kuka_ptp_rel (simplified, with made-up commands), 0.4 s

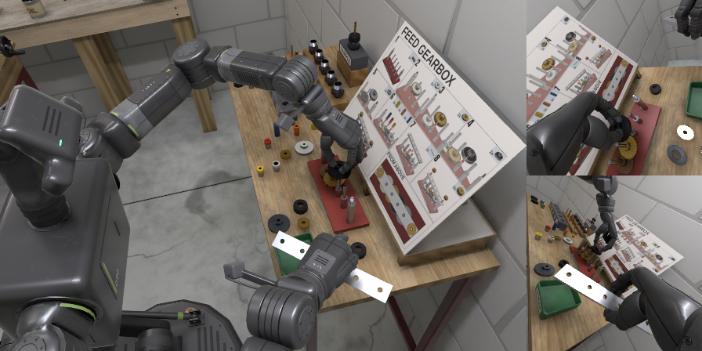R joints 106 59 -82 118 -96 43 -162, 507 -107 138, 25 28 -93, 62 69 37, 26, tips 15 25 124, 24 66 125, 6 67 125, -10 43 56, -22 42 51. L joints 113 40 -88 89 90 -65 17, 594 132 128, 0 0 -100, -82 57 0, 10, tips 14 -33 124, 24 -57 125, 7 -60 126, -10 -43 56, -22 -42 51. Torso joints 187. Base. Camera 404 -448 782, 2 67 -74, 98 -14 -10

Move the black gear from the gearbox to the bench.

R: PTP_REL {A1 0.02, A2 0.02, A3 0.02, A4 0.05, A5 -0.02, A6 0.02, A7 0.04}
R: GRIP(11.5)
L: PTP_REL {A1 1.40, A2 5.20, A3 1.34, A4 8.78, A5 -0.15, A6 -2.17, A7 3.97}
L: GRIP(0.0)
